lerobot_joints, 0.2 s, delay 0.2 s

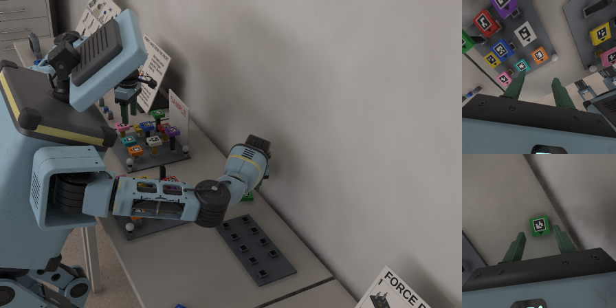R joints 105 26 -79 69 87 -75 -30, 643 -127 56, 11 31 -95, 94 -34 0, 56. L joints 128 59 -84 132 -75 98 28, 369 241 193, 0 0 -100, -71 -70 0, 54. Torso joints 402. Base. Camera -141 -1319 1114, 43 72 -55, 88 -48 6
{"right_j1.pos": 104.8, "right_j2.pos": 26.0, "right_j3.pos": -78.8, "right_j4.pos": 68.6, "right_j5.pos": 87.2, "right_j6.pos": -74.6, "right_j7.pos": -30.1, "right_grip.pos": 51, "left_j1.pos": 128.0, "left_j2.pos": 59.3, "left_j3.pos": -84.1, "left_j4.pos": 131.7, "left_j5.pos": -75.5, "left_j6.pos": 97.9, "left_j7.pos": 28.5, "left_grip.pos": 49, "t1.pos": 401.8, "forward.pos": 0.0, "left.pos": 0.0, "turn_left.pos": 0.0}

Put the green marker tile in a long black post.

{"right_j1.pos": 103.4, "right_j2.pos": 24.9, "right_j3.pos": -79.0, "right_j4.pos": 66.8, "right_j5.pos": 86.3, "right_j6.pos": -73.3, "right_j7.pos": -30.4, "right_grip.pos": 51, "left_j1.pos": 128.0, "left_j2.pos": 59.3, "left_j3.pos": -84.1, "left_j4.pos": 131.7, "left_j5.pos": -75.5, "left_j6.pos": 97.9, "left_j7.pos": 28.5, "left_grip.pos": 49, "t1.pos": 401.7, "forward.pos": 0.1, "left.pos": 0.0, "turn_left.pos": 0.0}
